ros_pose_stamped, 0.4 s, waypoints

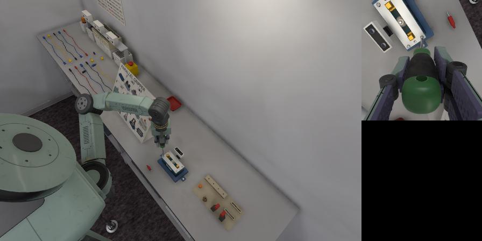R 561 -30 232, 0 0 -100, -77 64 0, 30. Base. Camera 232 -424 1094, 45 39 -81, 68 -73 3
pose: {position: {x: 0.5606, y: -0.0298, z: 0.2320}, orientation: {x: -0.422, y: 0.906, z: 0.000, w: 0.001}}
gripper: {position: 0.0300}
base: {forward: 0.0000, left: 0.0000, turn_left: 0.000}

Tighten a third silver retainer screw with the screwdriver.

pose: {position: {x: 0.5604, y: -0.0359, z: 0.2505}, orientation: {x: -0.434, y: 0.901, z: 0.000, w: 0.001}}
gripper: {position: 0.0003}
base: {forward: 0.0001, left: 0.0001, turn_left: 0.000}
